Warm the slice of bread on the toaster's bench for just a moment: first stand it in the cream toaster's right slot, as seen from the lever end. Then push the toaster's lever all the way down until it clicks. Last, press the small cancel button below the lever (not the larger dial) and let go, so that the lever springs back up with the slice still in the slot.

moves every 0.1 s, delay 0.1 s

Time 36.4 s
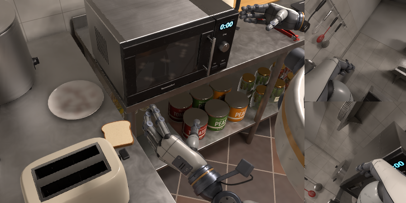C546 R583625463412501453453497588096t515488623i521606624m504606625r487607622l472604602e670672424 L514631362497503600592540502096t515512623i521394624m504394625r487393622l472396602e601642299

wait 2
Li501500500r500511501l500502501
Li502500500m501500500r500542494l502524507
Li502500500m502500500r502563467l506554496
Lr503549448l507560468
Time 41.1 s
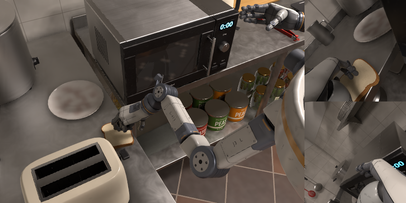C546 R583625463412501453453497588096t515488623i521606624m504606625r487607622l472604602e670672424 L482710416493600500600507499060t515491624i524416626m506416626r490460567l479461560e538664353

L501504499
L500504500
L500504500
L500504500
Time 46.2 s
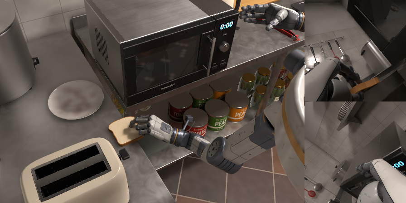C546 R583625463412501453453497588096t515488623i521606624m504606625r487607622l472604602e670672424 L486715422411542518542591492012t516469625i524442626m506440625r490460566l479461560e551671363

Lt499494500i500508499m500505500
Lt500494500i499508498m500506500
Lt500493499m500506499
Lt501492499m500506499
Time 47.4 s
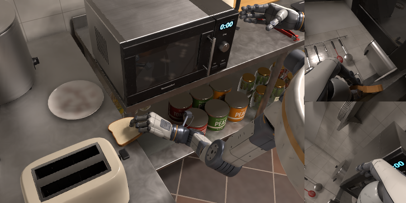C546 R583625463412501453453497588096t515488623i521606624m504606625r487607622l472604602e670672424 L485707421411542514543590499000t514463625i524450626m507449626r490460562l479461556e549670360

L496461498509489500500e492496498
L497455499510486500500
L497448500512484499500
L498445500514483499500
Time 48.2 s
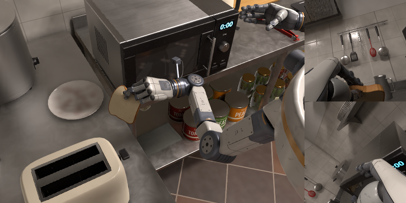C546 R583625463412500453453497588096t515488623i521606624m504606625r487607622l472604602e670672424 L482667418411545488534580549000t514463625i524450626m507449626r490459561l479460555e546667368

L486460475516479500500e508494529
L484462472516478499500e498487527
L484464471516479499500e491482526
L483465470516479499500e489479525
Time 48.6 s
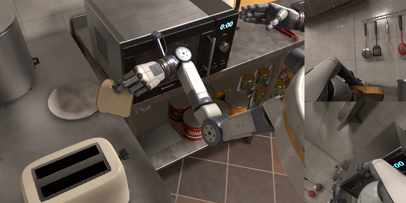C546 R583625463412501453453497588096t515488623i521606624m504606625r487607622l472604602e670672424 L474648404420552471513562577000t514463625i524450626m507449626r490459561l479460555e547662382

L483471469515480499500e485477521
L481478468514482499500e484477515
L479486465512484500500e489479514
L478495464511486500500e490482511
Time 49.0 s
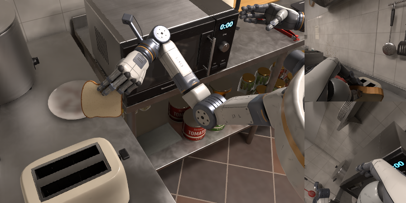C546 R583625463412501453453497588096t515488623i521606624m504606625r487607622l472604602e670672424 L468639392429560463492546589000t514463625i524450626m507449626r490459561l479460555e542655389

L477500463510487499500e489482509
L476501462510487499500e486478508
L476501463510487500500e481476501
L477501463510487500500
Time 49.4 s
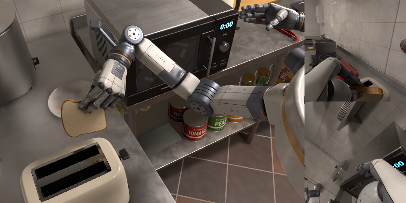C546 R583625463412501453453497588096t515488623i521606624m504606625r487607622l472604602e670672424 L458639375438567459474531591000t514463625i524450626m507449626r490459561l479460555e538646393

L478501464509488499500
L480501467509489499500
L484501474507492500500
L490500483504495500500
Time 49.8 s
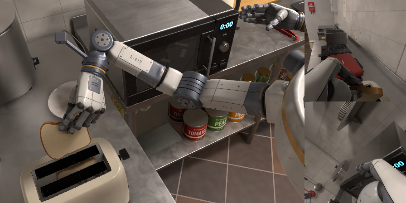C546 R583625463412501453453497588096t515488623i521606624m504606625r487607622l472604602e670672424 L448640359447574459457519588000t514463625i524450625m507449626r490459561l479460555e525632387

L494500491502497500500
hold
hold
hold
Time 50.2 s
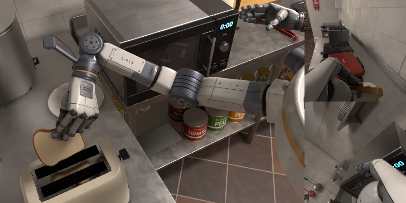C546 R583625463412501453453497588096t515488623i521606624m504606625r487607622l472604602e670672424 L447640357448575458454517587000t514463625i524450625m507449626r490459561l479460555e523630386

hold
L500500500
hold
hold
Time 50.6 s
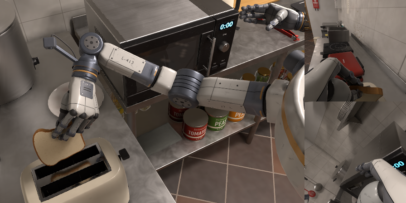C546 R583625463412501453453497588096t515488623i521606624m504606625r487607622l472604602e670672424 L447640357448575458455517587000t514463625i524450625m507449626r490459561l479460555e523630386

L500502501
L499506502
L498510503
L498513503
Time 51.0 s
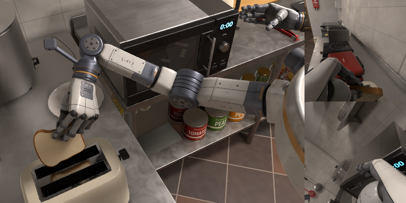C546 R583625463412501453453497588096t515488623i521606624m504606625r487607622l472604602e670672424 L446642358448575458455517587000t514463625i524450625m507449626r490459561l479460555e523630386

L499515502
L500516501
L500518500501500500500
L500520500
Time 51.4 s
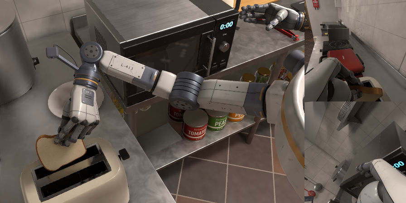C546 R583625463412501453453497588096t515488623i521606624m504606625r487607622l472604602e670672424 L446649358448575458455517587000t514463625i524450625m507449626r490459561l479460555e523632385

L500521500
L500522500
L500522500
L500522501
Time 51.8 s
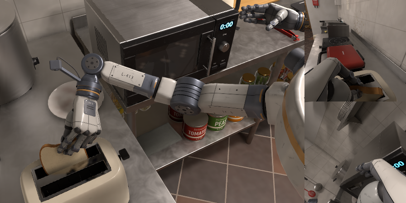C546 R583625463412501453453497588096t515488623i521606624m504606625r487607622l472604602e670672424 L446659358448575459454517587000t514463625i524450625m507449626r490459561l479460555e524636384

L500517500
L500511500
L500505500
hold
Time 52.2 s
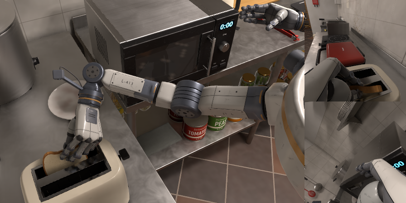C546 R583625463412501453453497588096t515488623i521606624m504606625r487607622l472604602e670672424 L446665358448575459454517587000t514463625i524450625m507449626r490459561l479460555e524637383

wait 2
Lt502497499i500498501m500497500
L500500500t501508500i501486501m500487500r500500502l500500502
Lt501515499i500481500m500484499r500501505l500500503
Lt501515500i500482499m500484500
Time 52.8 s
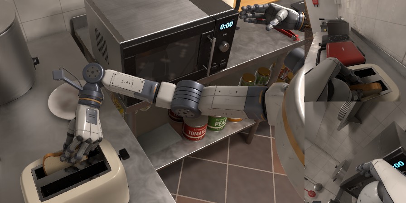C546 R583625463412501453453497588096t515488623i521606624m504606625r487607622l472604602e670672424 L446665358448575459454516587009t515466625i524443627m507441625r490459563l479460556e524637383

Ll500500502
Ll500501501
Lt500501500i500498500
Ll500501501
hold
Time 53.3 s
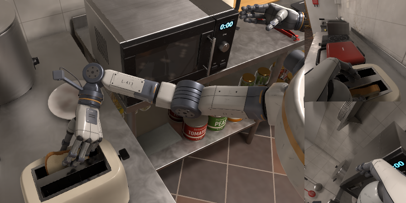C546 R583625463412501453453497588096t515488623i521606624m504606625r487607622l472604602e670672424 L446665358448575459454516587035t515478625i524428626m507428626r490460566l479461559e524637383

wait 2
L500495500
L501488500
L505481503497502499500
L511476507494504498500
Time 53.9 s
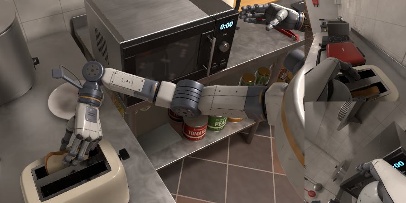C546 R583625463412501453453497588096t515488623i521606624m504606625r487607622l472604602e670672424 L446662358448575459454516587035t515478625i524428626m507428626r490460566l479461560e524637383

L523477515488508497500
L534482521483512496500t500495500i500505500m500505500e535538513
L542491523480514495500t500491498i499504499m499504499r500500499l500500499
L547501522478514495500t500496500i500504500m500504500r500499500l501500500
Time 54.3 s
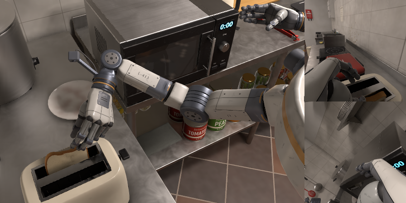C546 R583625463412501453453497588096t515488623i521606624m504606625r487607622l472604602e670672424 L455653364446570454466533588033t515477625i524429626m507429626r490460566l479461560e534647388

L548513517478514495500t500492498i500504499m500504499r500499499l500500499
L545522511480513495500t500502500i500499500m500500501r499500500l500500501
L543526508482512495500i500500501m500499500
L539525506484511496500t500504501i500499500m500499500
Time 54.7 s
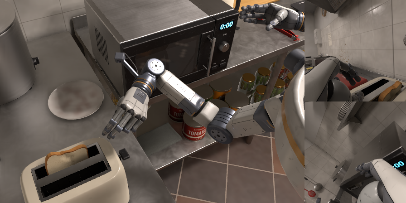C546 R583625463412501453453497588096t515488623i521606624m504606625r487607622l472604602e670672424 L478658371439558446491563577023t515471623i523433625m506434625r490460566l478461560e561670380

L528519503488508497500i500501500e527516475
L517513502492505498500l501500500e511509479
L507506501e502504488
hold
